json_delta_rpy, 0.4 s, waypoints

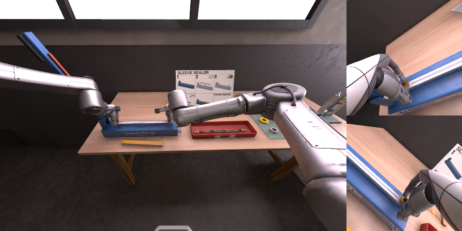R 633 23 91, -1 1 -100, 98 20 0, 4, tips 17 37 122, 19 66 123, 7 49 67, -11 46 60. L 624 326 90, 0 1 -100, -98 -20 0, 4, tips 17 -37 122, 19 -66 124, 7 -49 68, -11 -47 60. Base. Head 0 40. Camera 142 2 548, 76 0 -65, 0 -100 0

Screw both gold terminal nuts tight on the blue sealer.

{"right": {"position": {"x": 0.0, "y": 0.0, "z": 2.0}, "rotation": {"roll": -0.6, "pitch": -0.5, "yaw": -23.9}, "grip": 0.00, "thumb": {"thumb_x": 0.7, "thumb_y": 13.5, "thumb_z": -5.0}, "index": {"index_x": 2.2, "index_y": -14.4, "index_z": -7.1}, "middle": {"middle_x": 0.0, "middle_y": -0.3, "middle_z": 0.3}, "ring": {"ring_x": 0.1, "ring_y": -1.1, "ring_z": 1.1}}, "left": {"position": {"x": -0.4, "y": -0.1, "z": 0.0}, "rotation": {"roll": -0.7, "pitch": -0.1, "yaw": -23.8}, "grip": 0.00, "thumb": {"thumb_x": 1.0, "thumb_y": -14.3, "thumb_z": -4.8}, "index": {"index_x": 2.3, "index_y": 14.9, "index_z": -7.7}, "middle": {"middle_x": 0.0, "middle_y": 1.3, "middle_z": 1.1}, "ring": {"ring_x": 0.0, "ring_y": 0.7, "ring_z": 0.3}}, "base": {"forward": 0.0, "left": 0.0, "turn_left": 0.1}, "head": {"pan": -0.7, "tilt": -0.2}}
